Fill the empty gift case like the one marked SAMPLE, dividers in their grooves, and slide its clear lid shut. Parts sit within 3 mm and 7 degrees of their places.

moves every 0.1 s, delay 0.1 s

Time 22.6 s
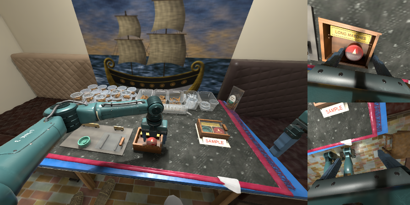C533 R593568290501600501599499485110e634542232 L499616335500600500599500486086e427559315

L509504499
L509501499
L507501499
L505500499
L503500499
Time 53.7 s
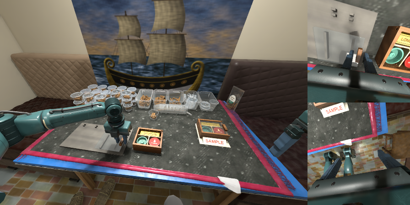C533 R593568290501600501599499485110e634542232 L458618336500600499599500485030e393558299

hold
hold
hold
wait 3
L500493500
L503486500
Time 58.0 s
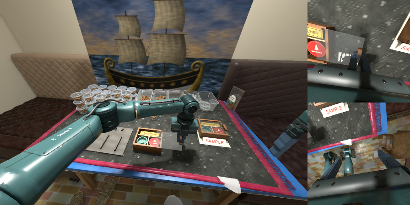C533 R593568290501600501599499485110e634542232 L531614335499600499599501487011e459558316

L501501500500500500514
L501501500500500500506
L500500500
hold
L498500500
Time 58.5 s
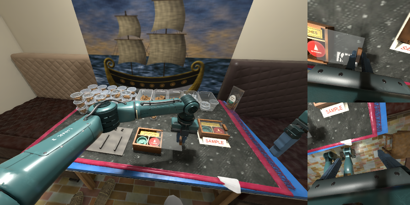C533 R593568290501600501599499485110e634542232 L531614335499600499599501487017e459558315

L494500500
L487499501500500499500
L479499503
L473499504500501500500
L468499504
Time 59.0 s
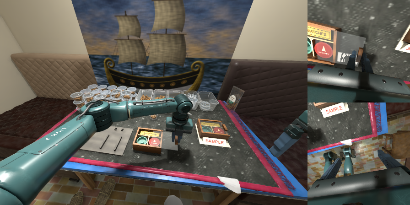C533 R593568290501600501599499485110e634542232 L524614335500600499599500487017e453558316

L469500504
L474500504
L480500503
L486501502
L491501502
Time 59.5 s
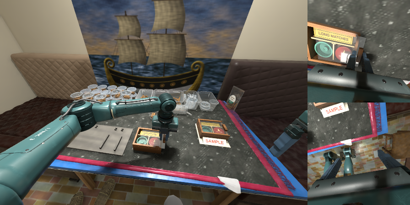C533 R593568290501600501599499485110e634542232 L511614337500600499599500486017e439559317

L493500502
L495500501
L496500501
L497501500
L498500500
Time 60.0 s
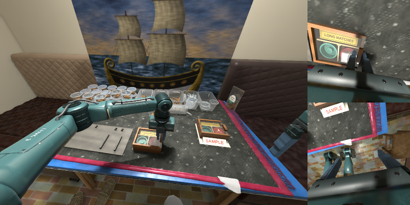C533 R593568290501600501599499485110e634542232 L507614338500600499599500486017e435559317

L499500500
L500500500
hold
L501496500
L502490500
L502479495e499487502
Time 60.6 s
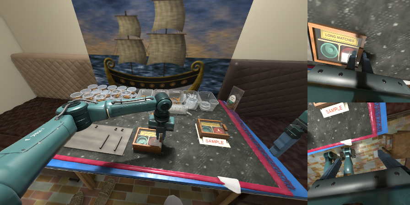C533 R593568290501600501599499485110e634542232 L507613338500600499599500486017e435559317

L501466488e498480503
L499461483500500500540
L499465480500500500540
L499474483500500500540
L499483489500500500540
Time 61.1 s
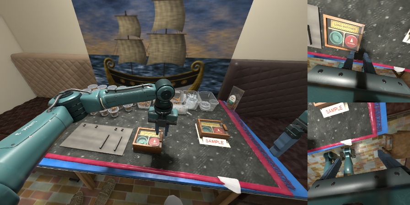C533 R593568290501600501599499485110e634542232 L507595330500600500599500486031e434550318

L500492494500500500540
L500497498499500500535
hold
L500500500500500500500
hold
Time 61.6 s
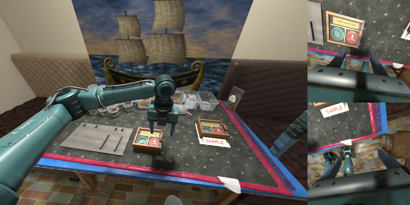C533 R593568290501600501599499485110e634542232 L507592328500600499599500486076e433548318

hold
hold
hold
hold
hold
